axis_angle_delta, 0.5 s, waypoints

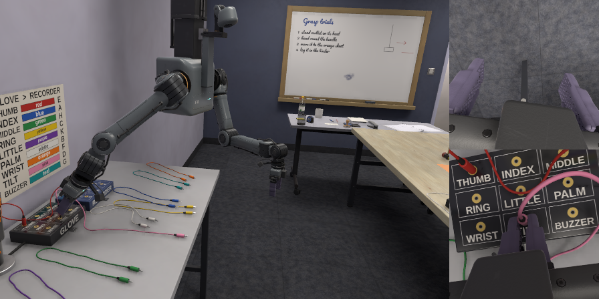R -34 -786 876, -52 -17 -84, -31 95 0, 10. L 489 49 746, 0 0 -100, 0 -100 0, 94. Base. Camera 880 -1548 1436, -38 88 -29, 91 41 5

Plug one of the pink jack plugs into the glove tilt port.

right position: 0.0 0.0 -1.4; rotation: 0.19 0.98 0.08 0.3; gripper: 0.0
left position: 0.0 0.0 0.0
base: 0.0 0.0 0.0
